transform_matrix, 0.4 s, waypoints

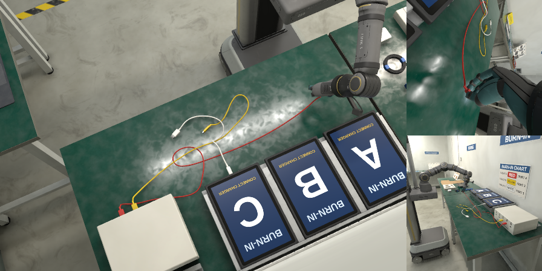R 472 -136 861, -31 33 -89, -47 -87 -16, 1, tips 14 34 103, 21 47 104, 2 46 104. Base. Camera 877 -634 2081, -33 7 -94, 40 91 -7
matrix: 0.826 -0.469 -0.313 0.472 -0.369 -0.869 0.329 -0.136 -0.426 -0.156 -0.891 0.861; gripper: 0.001; thumb: 0.014 0.034 0.103; index: 0.021 0.047 0.104; middle: 0.002 0.046 0.104
base: 0.000 0.000 0.000

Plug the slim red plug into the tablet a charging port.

matrix: 0.833 -0.158 -0.531 0.457 -0.011 -0.963 0.269 -0.130 -0.553 -0.218 -0.804 0.864; gripper: 0.000; thumb: 0.016 0.059 0.090; index: 0.017 0.031 0.097; middle: 0.004 0.036 0.098
